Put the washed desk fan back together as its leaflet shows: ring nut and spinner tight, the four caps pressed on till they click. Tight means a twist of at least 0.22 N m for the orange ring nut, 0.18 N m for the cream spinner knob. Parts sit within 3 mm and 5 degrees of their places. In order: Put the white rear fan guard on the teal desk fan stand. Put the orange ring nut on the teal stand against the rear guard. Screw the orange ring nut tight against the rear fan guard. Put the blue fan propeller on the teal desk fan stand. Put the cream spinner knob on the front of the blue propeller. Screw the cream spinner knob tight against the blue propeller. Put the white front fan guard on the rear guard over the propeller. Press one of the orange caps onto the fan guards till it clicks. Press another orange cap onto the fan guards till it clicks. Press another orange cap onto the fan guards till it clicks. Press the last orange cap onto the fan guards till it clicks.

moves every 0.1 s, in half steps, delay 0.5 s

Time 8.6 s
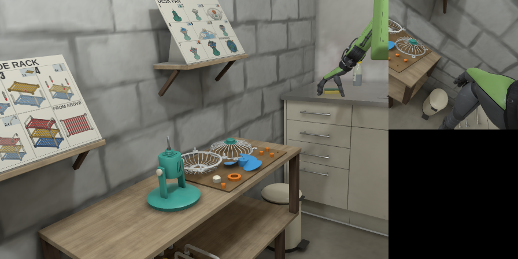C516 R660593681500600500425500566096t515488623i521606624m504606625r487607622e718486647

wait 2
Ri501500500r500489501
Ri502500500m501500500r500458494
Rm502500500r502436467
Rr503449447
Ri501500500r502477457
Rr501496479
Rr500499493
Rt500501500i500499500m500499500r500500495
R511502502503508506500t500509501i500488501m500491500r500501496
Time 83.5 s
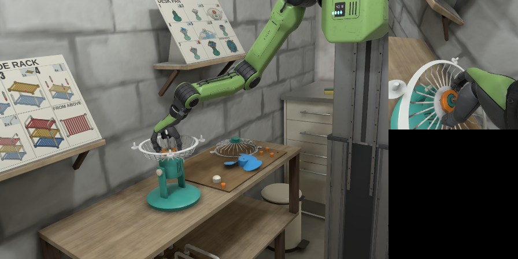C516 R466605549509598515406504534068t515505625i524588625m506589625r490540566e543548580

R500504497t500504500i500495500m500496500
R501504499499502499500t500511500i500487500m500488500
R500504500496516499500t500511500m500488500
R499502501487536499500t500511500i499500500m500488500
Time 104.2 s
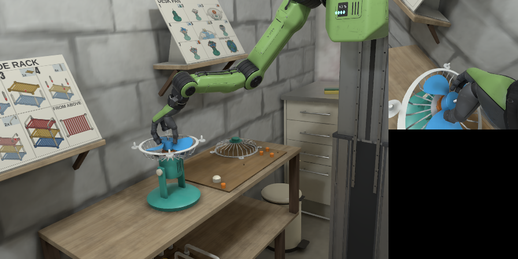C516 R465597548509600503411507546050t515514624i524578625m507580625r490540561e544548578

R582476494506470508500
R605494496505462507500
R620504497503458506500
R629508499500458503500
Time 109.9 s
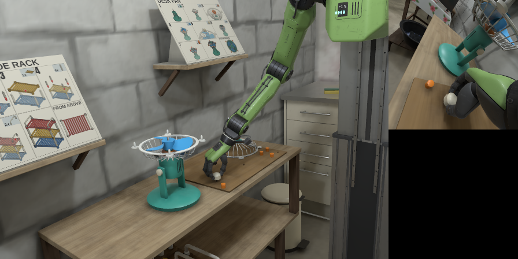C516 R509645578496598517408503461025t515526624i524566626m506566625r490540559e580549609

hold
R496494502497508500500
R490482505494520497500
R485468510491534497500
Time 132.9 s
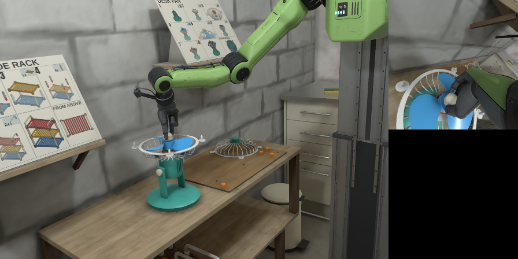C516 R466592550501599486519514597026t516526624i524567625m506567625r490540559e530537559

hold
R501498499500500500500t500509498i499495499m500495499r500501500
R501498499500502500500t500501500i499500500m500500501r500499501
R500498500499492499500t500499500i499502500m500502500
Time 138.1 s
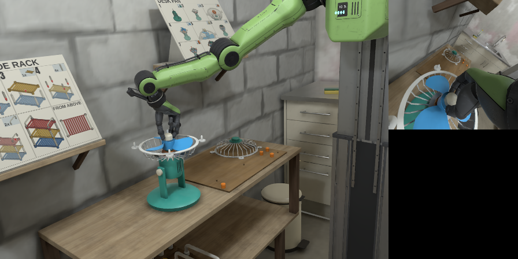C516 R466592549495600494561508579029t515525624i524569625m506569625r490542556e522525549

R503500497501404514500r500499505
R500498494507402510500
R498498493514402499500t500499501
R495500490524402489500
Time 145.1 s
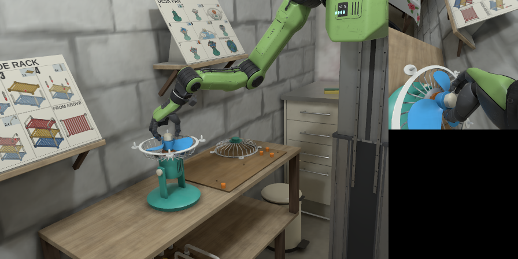C516 R466592549504594533401507492048t515515624i524578625m507578625r490540566e546548581

R502500510465598511500t502514496i499493498m499493497r500500497
R505500510468600514500t502518494i498490497m499490496
R506500508474600514500t502517495r500500497
R506500505481600509500t501518495i498489497m500489497r500500497
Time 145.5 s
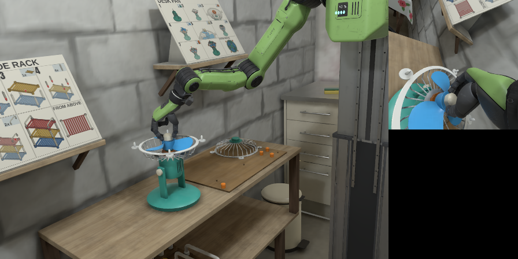C516 R466592549508596527400507506027t515525625i524567626m507568626r490540566e545547580

R503500503489598498500m500490498
R501500501495598487500m500491498r500500497
R501498499501592484500t499520494i499491498r500501497
R500498497505586486500
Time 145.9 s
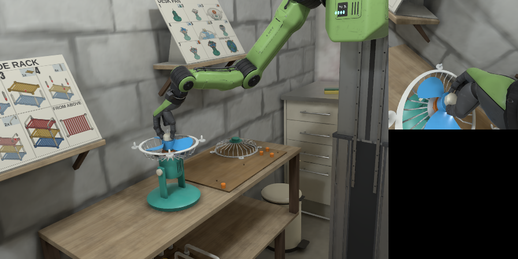C516 R466592549508600496425509565025t516527624i524567625m506568625r490540564e543546577

R501498496508586494500m500493498r500501497
R503498494514592505500
R504498496514572508500
R503498497509534505500r500501499
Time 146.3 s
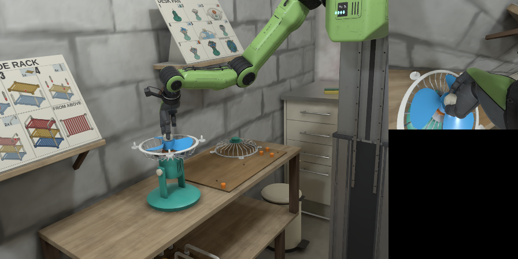C516 R466592550500599484478515596025t517525624i523565625m506566624r490540561e535542567

R501500499501508501500
hold
hold
Rt500519495r500501500
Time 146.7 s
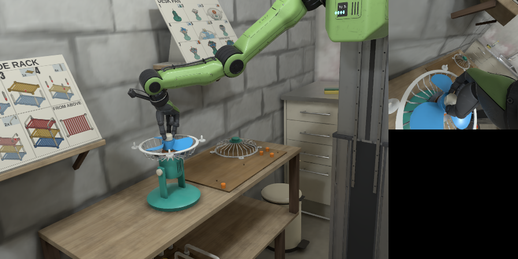C516 R466592550496600492550509586025t515526624i524565625m507567625r490541557e525530553

R501498499501502501500t500509498i499496499m500496499
R501498499500500500500t500499500i500501500m500500501r500499500
R500498500494480497500t500498500i500502500m500502500r500499500
R499498501491458495500t500497500i500503500m500503500
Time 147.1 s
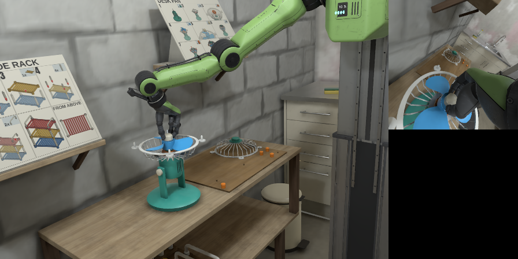C516 R466592550494600496563507577025t515526624i524565626m507567625r490542556e522526550

R499498501489436498500t500497500i500503500m500504500
R497500503487418499500t500492500i500509500m500508500r500499503
R499502504490408505500t500492500i500510500m500508500r500499505
R500500500493406513500t500494500i500507500r500499507
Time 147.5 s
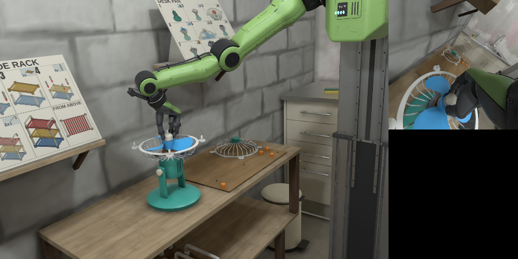C516 R466592550494600495563507578027t515525624i524567626m507568625r490542556e522526550

R501500499499406516500r500499506
R500500497505404513500r500499505
R498500493511402502500
R497500492519402491500
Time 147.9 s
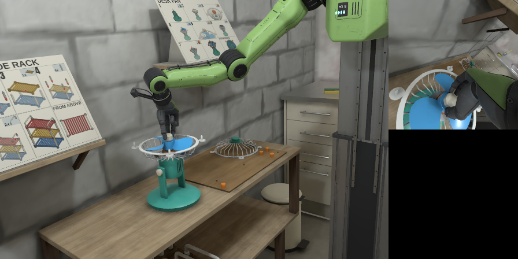C516 R466592550501599486517514598040t515519624i524574626m507574625r490541557e529536558

R497500489528402485500
R497502489533400485500
R501502490535400489500
R505502491537404493500
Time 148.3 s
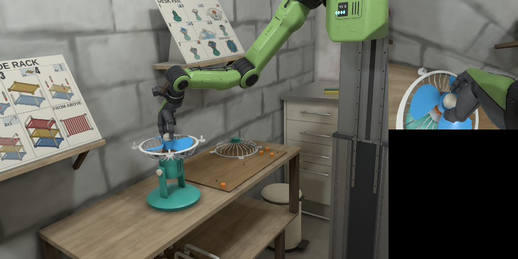C516 R466592550501599486457513589048t515515624i524578626m507578625r490540564e540545573

R504500493527432498500
R501502496511470500500
hold
hold
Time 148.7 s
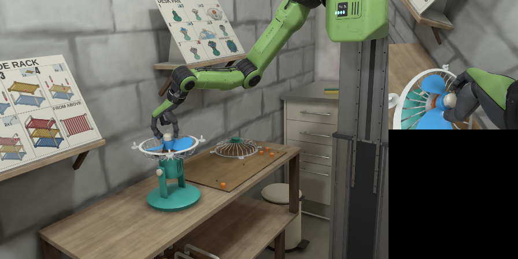C516 R466592549512598515405507531048t515515624i524578626m507578625r490540566e543547579

hold
R503500500500500500500
Rt500506500i500493500m500494500
R500500500t500512500i500487500m500488500
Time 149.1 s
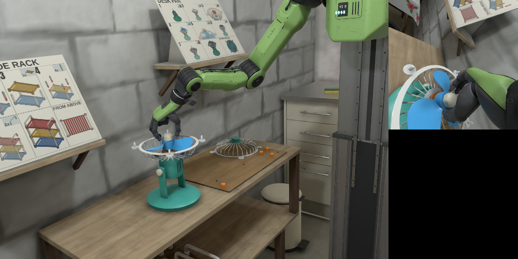C516 R466592549504594533400507493048t515515624i524578626m507578625r490540566e546548581

R499500501499506499500t500512500i499486500m500488500
R499500501493522499500t500511500i499493499m499489500
R499500504483542501500t500500499m499499500
R502500507473570505500t501507498i499494498m499497498r500501499
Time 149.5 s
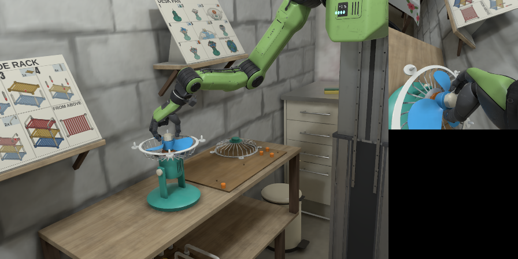C516 R466592549504594533400507493048t515515624i524578626m507578625r490540566e546548581

R502500510468590508500t502515495i499491497m500493496r500500497
R502500510467598513500t502518495i499489497m500491496
R506498508469600515500t501518495i498488497m500490497r500500497
R507498507474600514500t501514497i499490498m500492498r500500497
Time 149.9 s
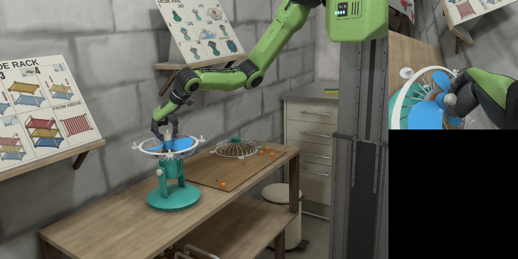C516 R466592549508596529400507503027t515525625i524568626m506568626r490540566e546548581

R504500504480600506500t500513497i498491498
R503500503491600495500t500516496i498490497r500500497
R503500500497596486500t500519494i498490497m500492498
R501500499504590484500t500520494r500501497
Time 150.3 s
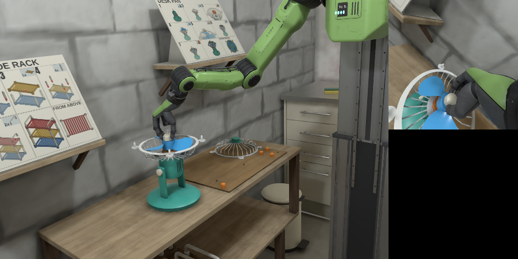C516 R466592549511599503416508554025t516526624i524566625m506567624r490540563e543546578

R501498496505586486500
R503498497510588495500r500501498
R504498496514590505500
R504498496513564507500
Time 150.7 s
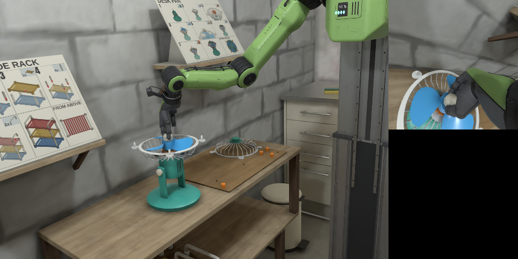C516 R466592550500599485473515595026t516525624i524565626m506566624r490540560e538544570

R503498497507528504500r500501499
hold
hold
R501498499500500500500t501516496i499492498m499493498r500501500
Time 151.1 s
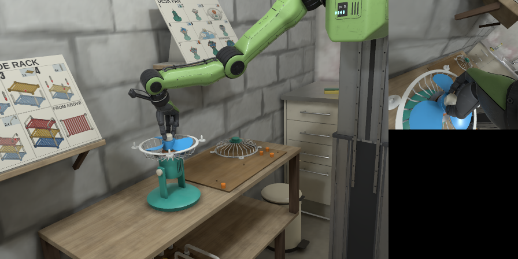C516 R466592550499599489538511592025t515525624i524565625m507566625r490541557e527533555

Rt500507498i499497499m500497499
R500498500497482497500t500499500i500501500m500501500r500499500
R499498501491460495500t500498500i500502500m500502500r500499500
R499498501487434496500t499497500i500502500m500503500
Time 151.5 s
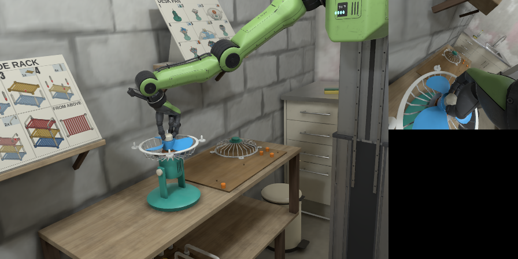C516 R466592550494600496563507578025t515526624i524565626m507567625r490542556e523526550

R499498501487418499500t499496500i500503500m500504500
R500500503490408507500t500491500i499511499m500509500r500499504
R501502501495404514500t500493500r500499505
R501502499499402516500i499507500r500498506
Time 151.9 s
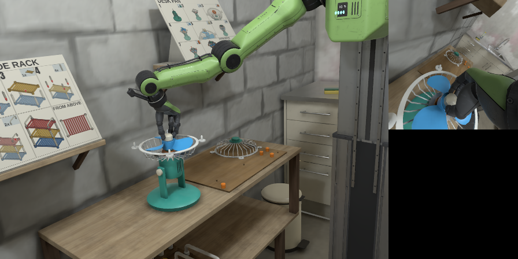C516 R466592550495600494559508580027t516525624i524567626m506568625r490543556e523527551

R498498496505404513500i500502500r500499506
R498498493513404501500
R497500492521402489500r500500503
R497502489528402485500
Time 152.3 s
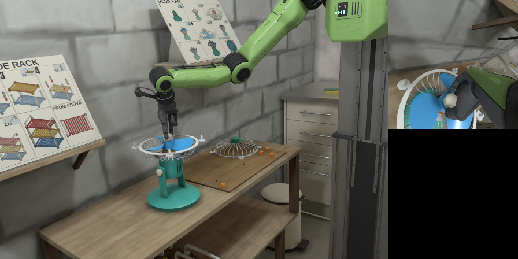C516 R466592550501599485498515599041t515518624i524574625m506575625r490541558e532539562

R497502489532404486500r500500501
R501502490535404489500
R505502491535408492500
R504500493524438498500
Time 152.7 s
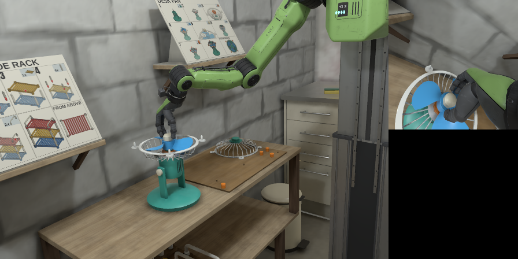C516 R467592550504599490440510579048t515515624i524579625m506578625r490540564e542546576

R501502496508476500500
hold
hold
hold
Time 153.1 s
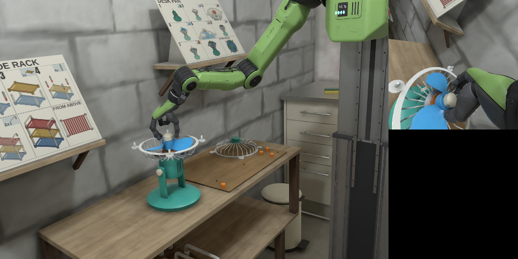C516 R466592549511597519403507522048t515515624i524579625m506578625r490540566e544547580

hold
Rt500508500i500493500m500493500
R500500500500502500500t500512500i500488500m500488500
R499500501494518500500t500511500i500488500m500488500
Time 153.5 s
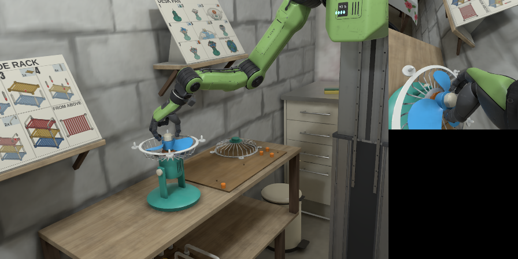C516 R466592549505595532400507495048t515515624i524579625m506578625r490540566e546548581

R497500503485538502500t500510500i500489500m500490500
R499498507475564504500t500500499i500499500m500499499
R500498508469586507500t502508498i499498499m500497498r500501498
R503500508467598513500t504516495i498494497m499493496r500500497
R503498508468598517500t504518495i498492497m499492497
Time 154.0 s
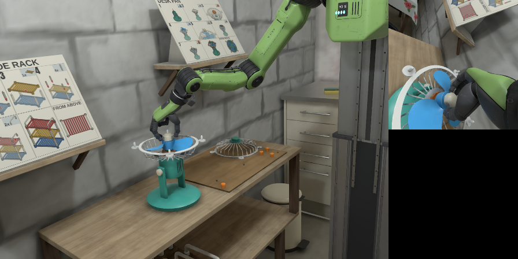C516 R466592549506595532400507496036t515521624i524572625m506572625r490540566e546548581

R505498507474598514500t503518495i499490497m500490497r500500497
R503498506480598506500m500491498r500500497
R500498503490598496500
R499498501498598487500r500500497
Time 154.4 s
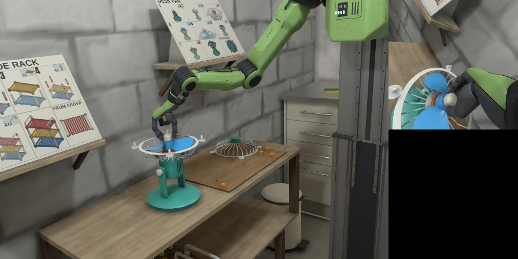C516 R466592549512599511408507537028t514525624i524568626m506568625r490540565e544547579

R499498499502592486500
R499498499507584487500
R501498499508584494500i498492498r500501498
R503498497513588504500
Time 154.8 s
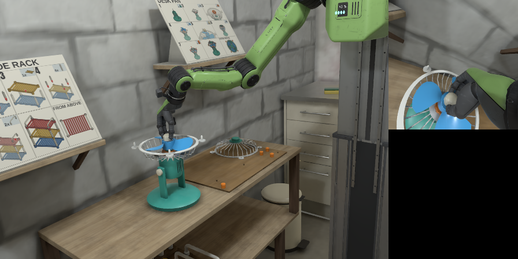C516 R466592549503599488446512584025t515526624i524567625m506567624r490540562e541546574

R503498497514570508500
R501498499509536505500i499491498r500501499
R501498501
hold
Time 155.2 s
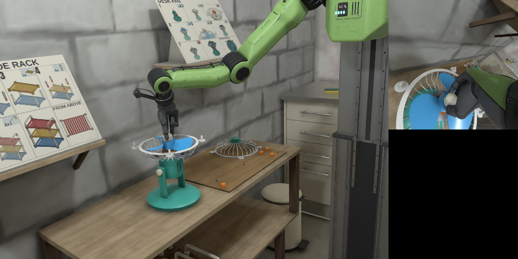C516 R466593550501599486513514598025t514526624i524566625m506566625r490540559e530536559

Rr500501499
R501498501500502500500t502509498i499495499m500496499
Rt500501500i500501500m500500501r500499500
R500496503499492499500t500499500i500502500m500502500r500499501
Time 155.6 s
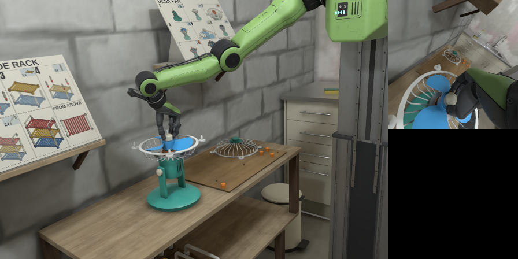C516 R466592549494600495562508578025t514527624i524567625m506566625r490541557e522526550

R500496503493472496500t500497500i500503500m500503500
R497498503490448496500t500497500i500504500m500504499
R499500504487424496500t500492500i500508500m500509500r500499502
R500500503489412500500t501492500i500508500m500510500r500499505
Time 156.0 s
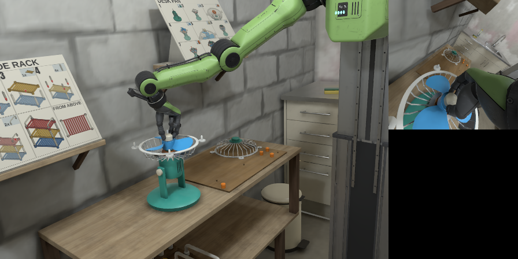C516 R466592549493600496564507577025t514526624i524567625m506566625r490543556e522526549

R500500500492408509500m500507500r500499505
R501502499495406514500r500499506
R501500499501404514500r500500505
R500500494507404510500
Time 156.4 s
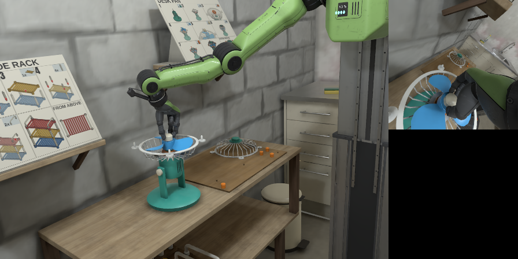C516 R466592549496600492553509584030t514524624i524570625m506569626r490542557e525530553

R497500492514404497500r500500502
R495500490522404488500
R497500489531402485500
R500502489533402487500
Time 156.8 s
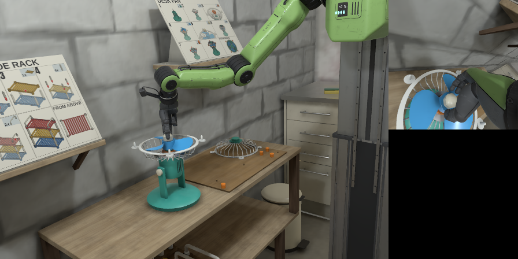C516 R466592550501599485483515597047t515516624i524578625m506579625r490540562e536543568

R503502491536404490500
R504502493532418495500
R503502494518454498500
hold
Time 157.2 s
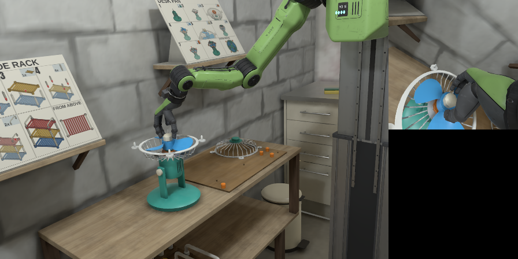C516 R466592550509600498423508563048t515515624i524578625m506579625r490540566e543546578

hold
hold
hold
Rt500503500i500497500m501498500
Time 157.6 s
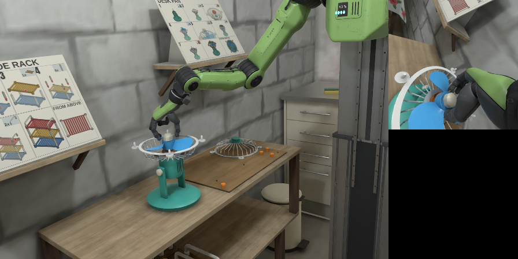C516 R466592549507595529400507502048t515515624i524578625m506579625r490540566e545548581

R500500500499504501500t500511500i500489500m501489500
R499500501492518500500t500512500i500488500m500488500
R499500504486538501500t500511500i500487500m500488500
R499498507476564502500t500505501i499494500m500495500
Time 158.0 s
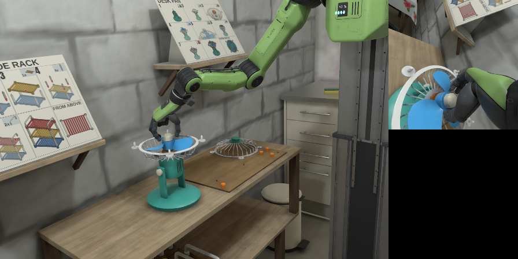C516 R466592549506595532400507496048t515515624i524578625m506579625r490540566e546548581

R499500507469584507500t501501499i499498499m500498499
R503500508467594513500t502509498i498495498m499495498r500500498
R505500510469598515500t503517495i499492497m499492496r500500497
R506500508475598512500t502518495i499491497m499490496
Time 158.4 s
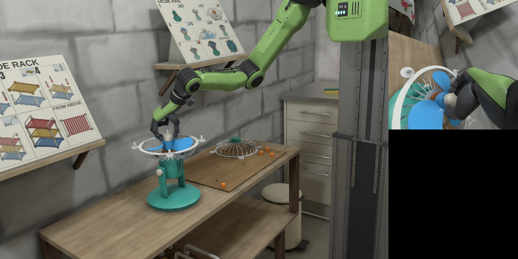C516 R466592549507596529400507502031t515523624i524569626m507570625r490540566e546548581

R506500505482598508500t501519495i499489497m500489497r500500497
R504498504490598496500r500500497
R501498501498596487500m500490498
R501498499502592486500t500520494i498491498r500500497
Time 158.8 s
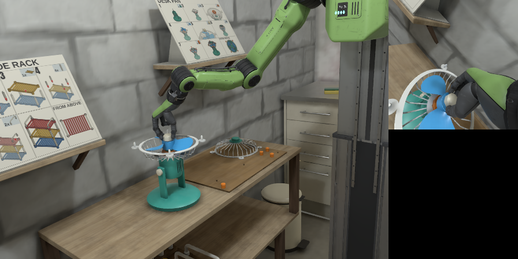C516 R466592549511599503416508553027t515525624i524566625m506568625r490540566e543547578

R503498497507588487500
R503498497508588494500i498492498r500501497
R503498494513590504500
R504498496513568507500
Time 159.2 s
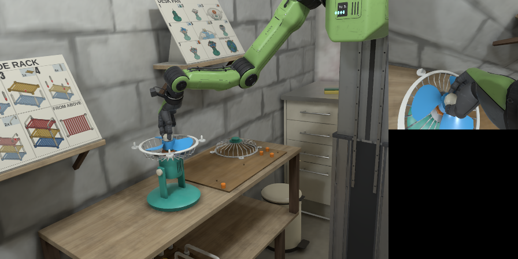C516 R466592550500599485471515595025t516525624i525565625m506566624r490540562e538544570

R503498497507530504500t500520494r500501498
R501500499501506501500
hold
Rr499501499
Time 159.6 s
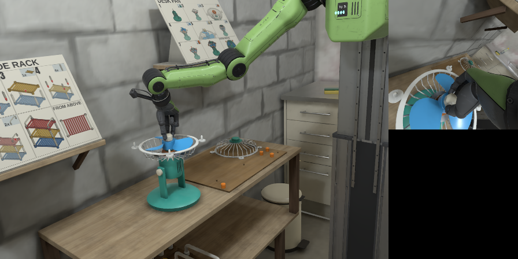C516 R466592550500599487529512595024t516525625i524564625m506566625r490540559e527533555

Rt500518495m500492497
R501498499500500500500t500508498i499496499m500496499r500501500
Rt500499500i500501500m500501500r501499501
R501498499497486500500t500498500i500502500m500502500
